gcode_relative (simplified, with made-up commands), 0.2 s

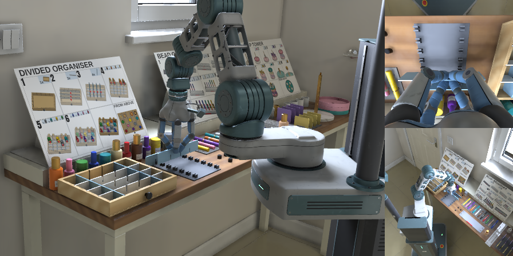R 356 -299 67, 0 0 -100, 100 -2 0, 5, tips 0 -12 157, 12 0 157, 0 12 157, -12 0 157. Base. Camera 512 1222 589, -13 -95 -29, -99 12 5

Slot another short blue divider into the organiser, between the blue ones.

G91 G1 X4.8 Y5.2 Z27.4 A-0.1 B0.0 C-2.0 S0.0
M100 (thumb) 0.0 -3.3 1.5
M100 (index) 4.1 0.0 2.7
M100 (middle) 0.0 4.3 2.6
M100 (ring) -3.2 0.0 2.4
